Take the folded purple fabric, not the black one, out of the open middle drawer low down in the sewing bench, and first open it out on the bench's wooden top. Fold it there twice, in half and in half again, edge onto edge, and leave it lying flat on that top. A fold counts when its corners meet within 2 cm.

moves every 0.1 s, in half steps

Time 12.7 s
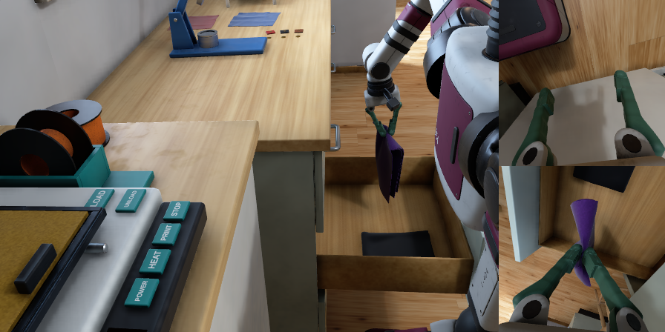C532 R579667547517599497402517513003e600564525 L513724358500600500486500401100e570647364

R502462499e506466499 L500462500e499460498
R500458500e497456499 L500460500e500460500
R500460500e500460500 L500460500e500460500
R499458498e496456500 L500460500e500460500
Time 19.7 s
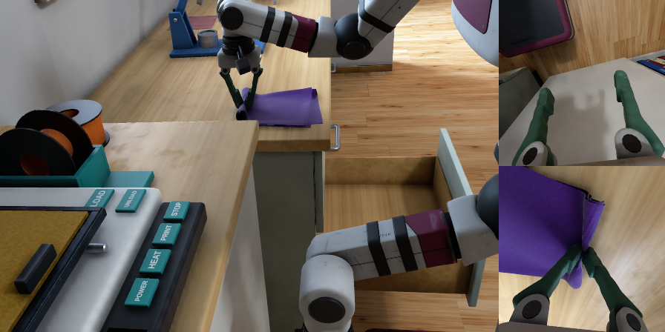C532 R487617502500600500401500514005e544577483 L513670358500600500486500401100e569592364

hold
hold
hold
R500500500
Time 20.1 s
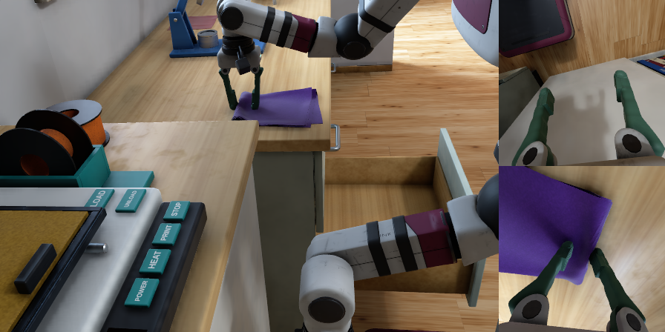C532 R487617502500600500401500514032e544577483 L513670358500600500486500401100e569592364

hold
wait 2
R500496500498500501500
R497474499490502511500
R501450497481502522500
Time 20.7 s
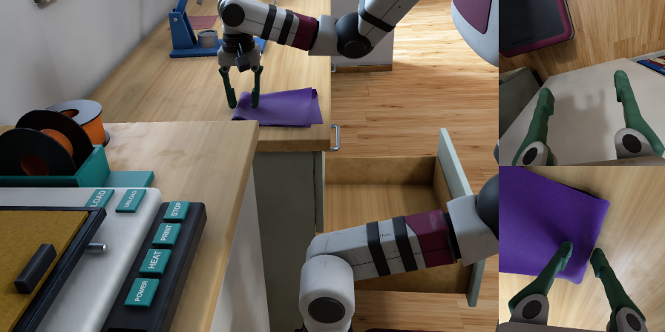C532 R486615502496600497401497515032e545577486 L513670358500600500486500401100e569592364

R522448490476500520500
R544460482474498510500
R555468477477496502500
R562476471479494497500
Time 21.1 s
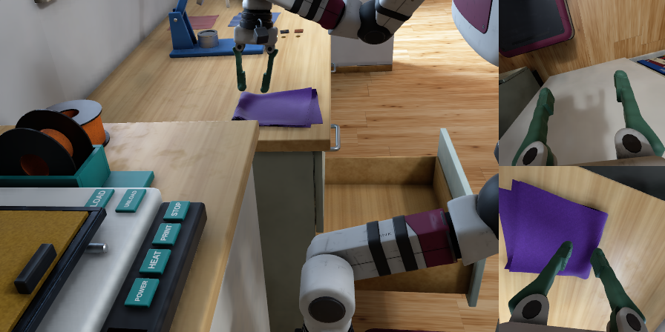C532 R494606498487597481402489515032e558575499 L513670358500600500486500401100e569592363

R575494458475494489500
R589512445471494485500
R596520440468496484500
R588518443471498485500
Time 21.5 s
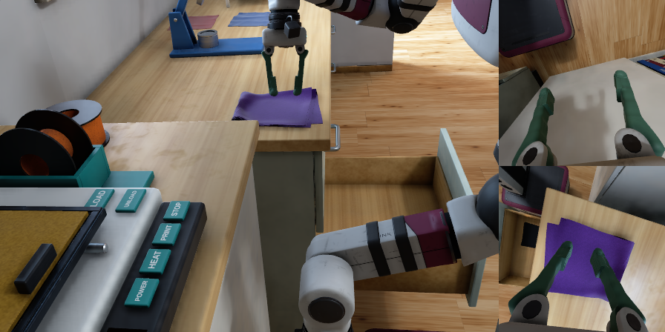C532 R509606489494594465401499513032e574573505 L513670358500600500486500401100e569592363

R556510463482500491500
R520504486491500495500
hold
R498500501
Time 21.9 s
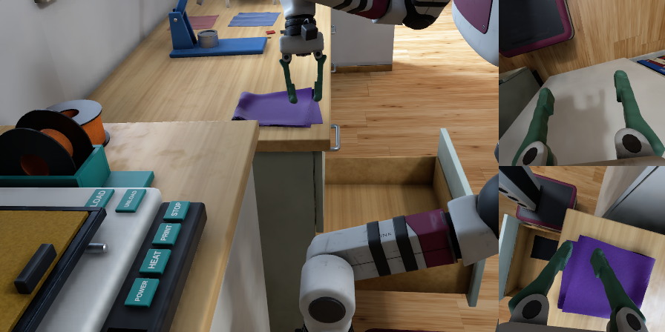C532 R519608483500589455401506512032e580572506 L513670358500600500486500401100e569592364

R499502498500500500500
R499514487506500504500
R497526475510500508500 L500500500
R495532469510502507500
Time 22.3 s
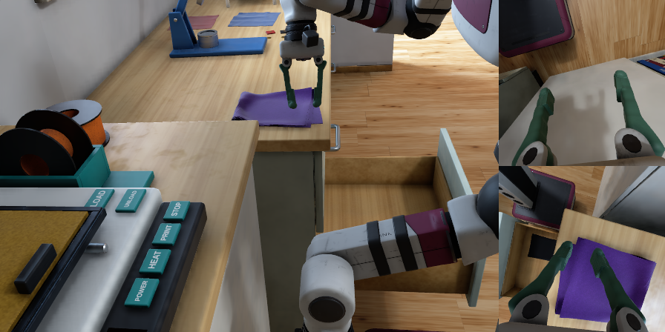C532 R518611480497591458401502512032e580577500 L513670358500600500486500401100e569592364

R494532474511504504500
R496528486511504499500
R499522498509500496500
R501514502507498497500
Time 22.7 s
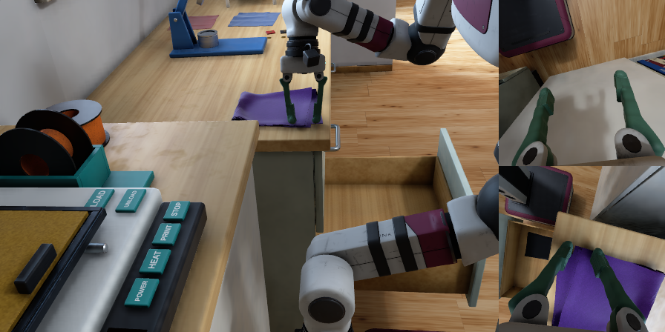C532 R517617477496593464401501514032e578585488 L513670358500600500486500401100e569592364

hold
hold
hold
R501506502499500498468
hold
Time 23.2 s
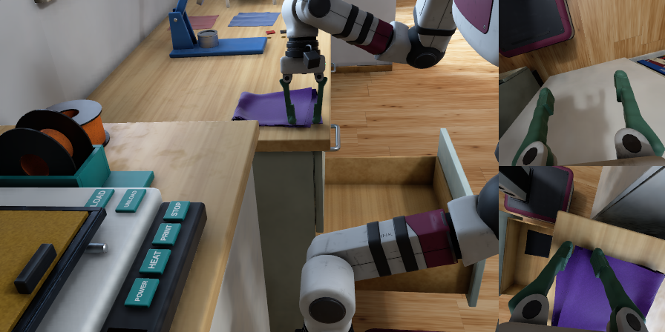C532 R518617477496594466401500513032e578586487 L513670358500600500486500401100e569592364

hold
hold
R503506501
hold
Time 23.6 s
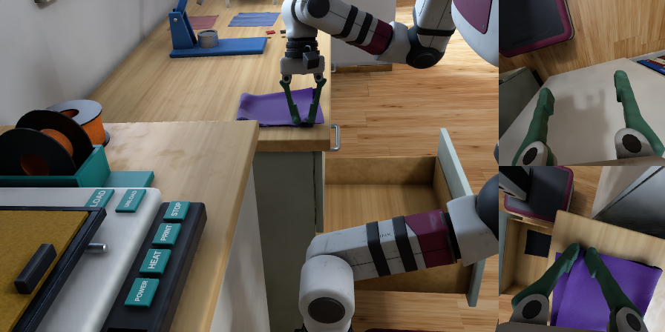C532 R517617477496594466401501513007e578586487 L513670358500600500486500401100e569592364

R502504499
hold
hold
hold
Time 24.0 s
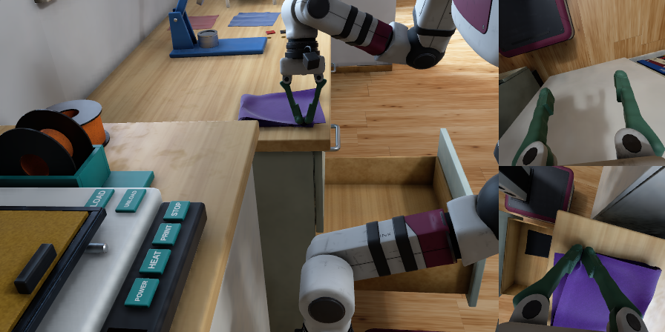C532 R518618477496594466401501513001e578586486 L513670358500600500486500401100e569592364

hold
hold
hold
hold
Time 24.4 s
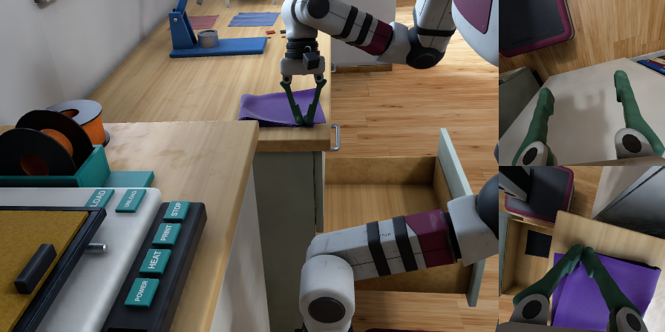C532 R518618477496594466401501513001e578586486 L513670358500600500486500401100e569592364

hold
hold
hold
R501504502
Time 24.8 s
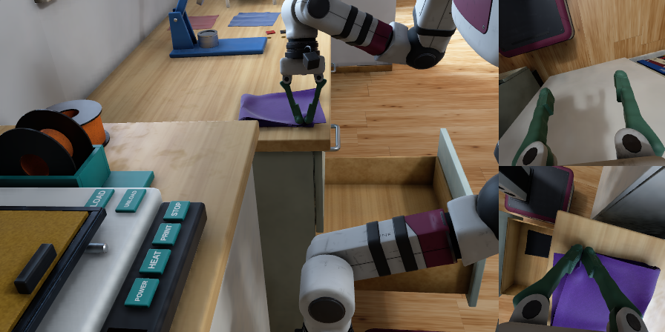C532 R518618477496594466401501513001e577586486 L513670358500600500486500401100e569592364

hold
hold
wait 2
R481484502499504507500
R460462505499506516500
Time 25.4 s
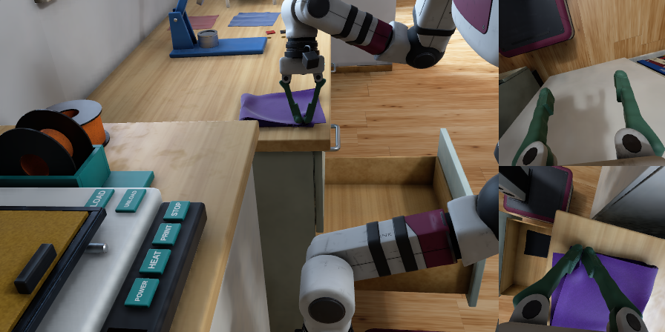C532 R516616477494594466401499515001e577586487 L513670358500600500486500401100e569592363

R449450508499502518500
R444448508502500514500
R434442511506500517500
R422436512509500520500
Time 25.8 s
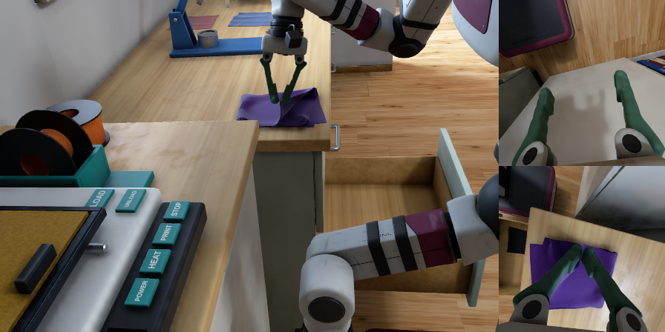C532 R503605479481593468402486516001e569581493 L513670358500600500486500401100e569592364

R414442514510502522500
R407454514511502519500
R401470515511504515500
R399490516513506509500
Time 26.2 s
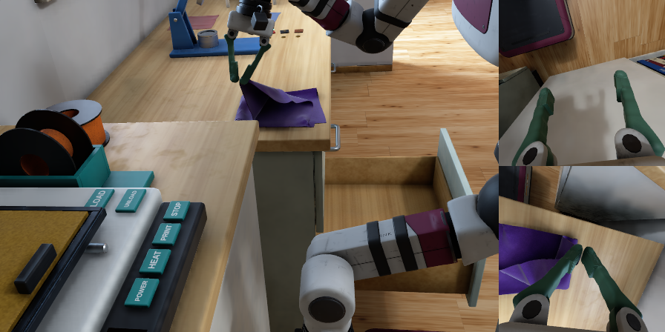C532 R483594483469592476405472515001e552577491 L513670358500600500486500401100e569592364

R399512516514508507500
R404532516515510504500
R410550515519510502500
R418560514521506503500
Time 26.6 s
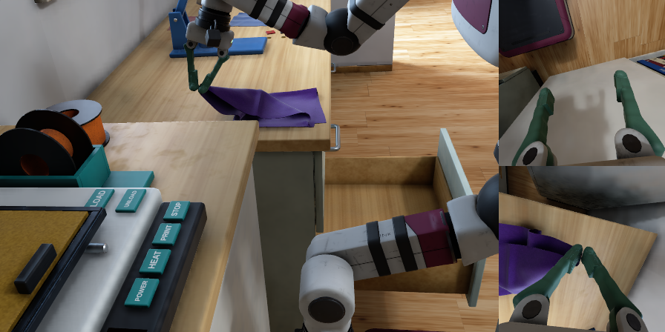C532 R462601487466593487407469518001e536573480 L513670358500600500486500401100e569592364

R431558512522504505500
R442554512521502508500
R448550511521500508500
R456544509519498509500
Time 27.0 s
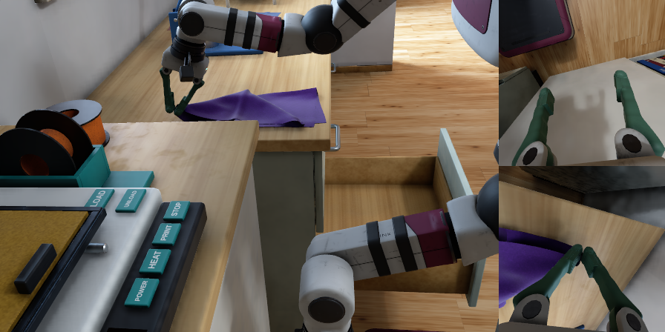C532 R448612489463593501408463514001e527568472 L513670358500600500486500401100e569592364

R475526503513498505500
R494510501
hold
hold
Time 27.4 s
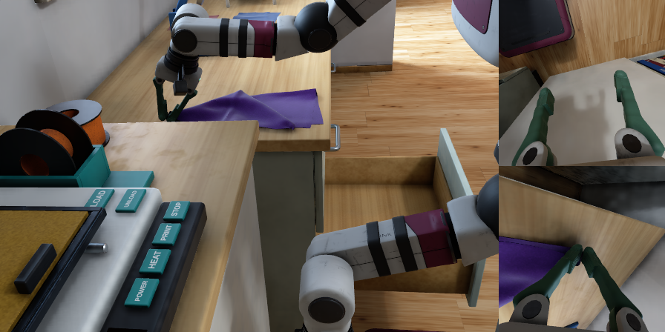C532 R445615490461592507409460511001e525567469 L513670358500600500486500401100e569592364

hold
hold
R499502498
hold
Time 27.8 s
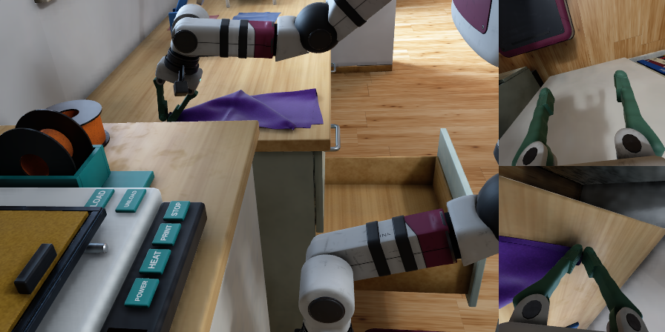C532 R445616490461592506409460511001e525567469 L513670358500600500486500401100e569592364

hold
hold
hold
hold
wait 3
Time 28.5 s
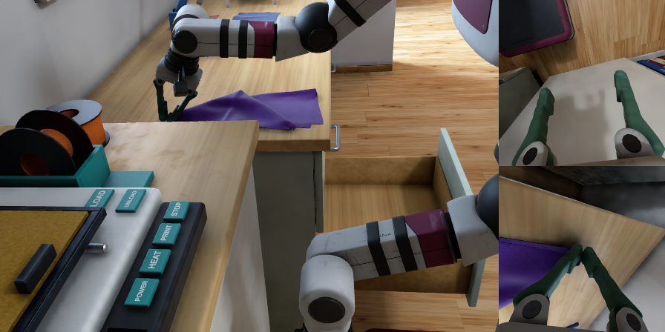C532 R445616490461592506409461511001e525567469 L513670358500600500486500401100e569592364

hold
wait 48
R500500500500500500532
hold
hold
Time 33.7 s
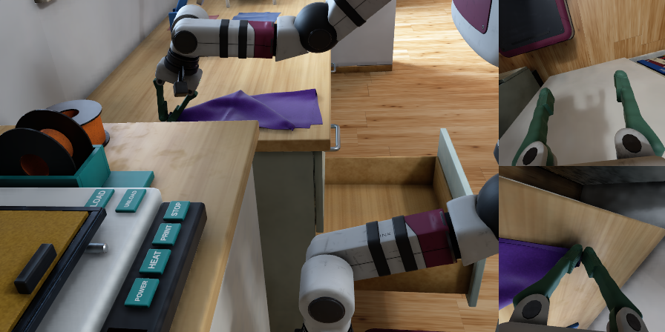C532 R445616490461592506409461511001e525567469 L513670358500600500486500401100e569592364

hold
hold
hold
hold
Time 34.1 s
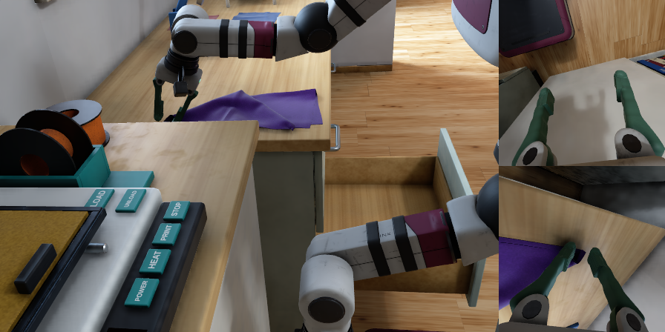C532 R445616490461592506409461511027e525567469 L513670358500600500486500401100e569592364

hold
hold
hold
R500500500
R494482501502496504500
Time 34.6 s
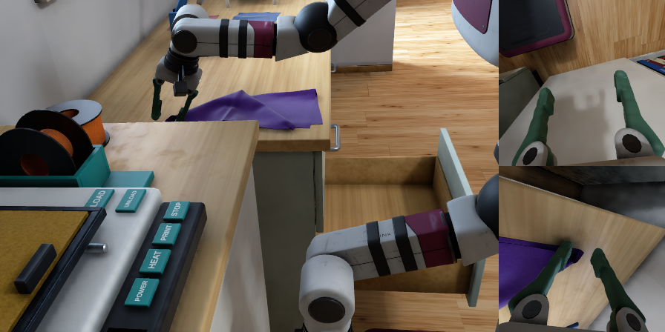C532 R444615490461592506409460511033e525567469 L513670358500600500486500401100e569592364

R486458502502490508500
R496454502503486507500
R513464500507482501500
R527476501509478496500
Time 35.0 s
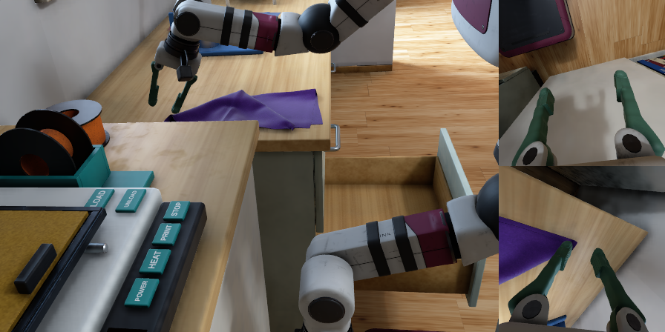C532 R445607490457590505410457498033e526568471 L513670358500600500486500401100e569592364

R531480501509474496500
R533484500510470498500
R533482500511468499500
R533482500512468501500
